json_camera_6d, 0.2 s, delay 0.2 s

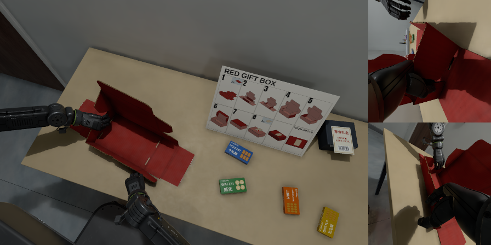R -183 243 930, -2 33 94, -40 -87 29, 38, tips 13 9 105, 18 57 105, 3 62 106, -10 62 102, -24 64 92. L -339 -4 1076, 31 -19 93, -86 -48 19, 0, tips 11 -33 104, 18 -43 105, 4 -43 105, -10 -43 102, -24 -42 92. Base. Camera 1027, 0 -39 -92
{"right": {"position": [-0.183, 0.243, 0.930], "rotation": [-0.918, 0.367, -0.152, -0.397, -0.870, 0.292], "gripper": 0.038, "thumb": [0.013, 0.009, 0.105], "index": [0.018, 0.057, 0.105], "middle": [0.003, 0.062, 0.106], "ring": [-0.010, 0.062, 0.102], "little": [-0.024, 0.064, 0.092]}, "left": {"position": [-0.339, -0.004, 1.076], "rotation": [-0.406, 0.859, 0.311, -0.858, -0.475, 0.193], "gripper": 0.000, "thumb": [0.011, -0.033, 0.104], "index": [0.018, -0.043, 0.105], "middle": [0.004, -0.043, 0.105], "ring": [-0.010, -0.043, 0.102], "little": [-0.024, -0.042, 0.092]}, "base": [0.000, 0.000, 0.000]}

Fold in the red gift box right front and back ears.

{"right": {"position": [-0.176, 0.264, 0.957], "rotation": [-0.931, 0.338, -0.140, -0.365, -0.882, 0.297], "gripper": 0.022, "thumb": [0.013, 0.017, 0.105], "index": [0.018, 0.047, 0.106], "middle": [0.003, 0.052, 0.106], "ring": [-0.010, 0.054, 0.102], "little": [-0.023, 0.059, 0.092]}, "left": {"position": [-0.339, -0.001, 1.082], "rotation": [-0.405, 0.863, 0.302, -0.860, -0.472, 0.195], "gripper": 0.000, "thumb": [0.017, -0.062, 0.088], "index": [0.016, -0.028, 0.097], "middle": [0.004, -0.035, 0.101], "ring": [-0.009, -0.038, 0.100], "little": [-0.022, -0.040, 0.091]}, "base": [0.000, 0.000, 0.000]}
